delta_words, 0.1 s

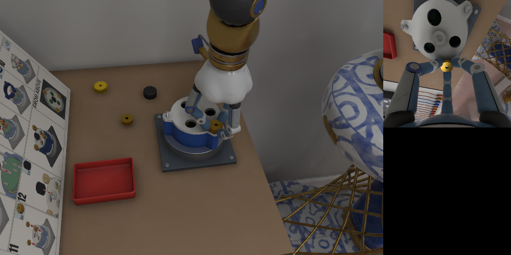R 70 467 417, 0 100 1, 100 0 -5, 19, tips 0 -18 146, 15 9 147, -15 9 147. Base. Camera 565, 4 75 66, 100 -5 0

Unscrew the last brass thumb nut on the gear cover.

R down 2 away 1 ccw 23 close 15t500505498i494494497m507496497 B500500500
